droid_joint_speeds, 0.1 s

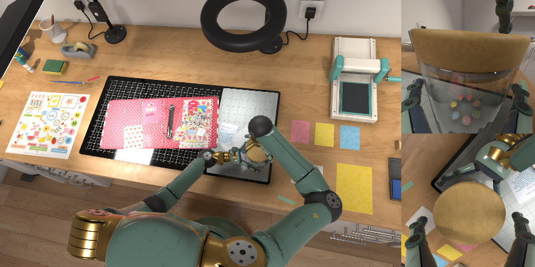R joints 58 45 -59 104 66 -99 0, 399 -167 109, 0 0 -100, 63 77 0, 83, tips 0 -58 92, 0 59 91. L joints 21 -4 -34 72 90 -41 3, 397 -165 59, 27 -96 -10, -96 -27 0, 83, tips 0 60 90, 0 -60 91. Torso joints 353. Camera 69 -181 1005, 36 22 -91, 20 -97 -15

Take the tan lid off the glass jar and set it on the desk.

[0.00, 0.00, 0.00, 0.00, 0.00, 0.00, 0.00, 0.00, 0.000, 0.061, 0.012, 0.000, -0.081, 0.039, 0.00, 0.00, 0.00, 0.00, 0.00, 0.00, 0.00, 0.00, 0.000, -0.079, 0.033, 0.000, 0.056, 0.020, 0.000]
